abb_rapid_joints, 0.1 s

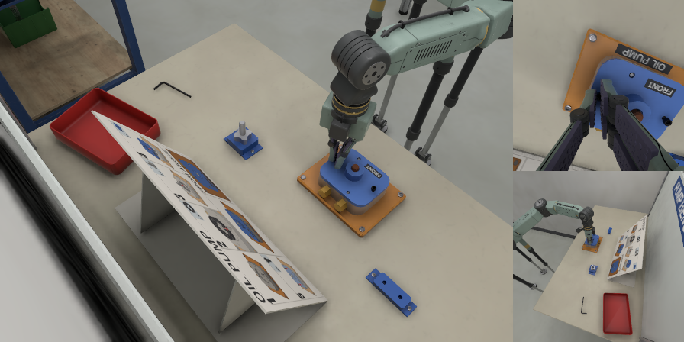R joints -69 105 87 79 -105 -96 -35, 739 275 74, 0 0 -100, -40 92 0, 4. Torso joints 618. Base. Camera 1191 578 766, -36 -45 -82, -78 63 -1
MoveAbsJ [-69.0,105.4,86.9,79.0,-104.5,-96.2,-34.5], vmax, fine, tool0;
g_MoveTo 4.3;
Set_torso [617.7];
Set_base [0.0,0.0,0.0];

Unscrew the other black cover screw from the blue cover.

MoveAbsJ [-68.8,107.2,89.2,78.6,-106.8,-94.4,-62.8], vmax, fine, tool0;
g_MoveTo 0.0;
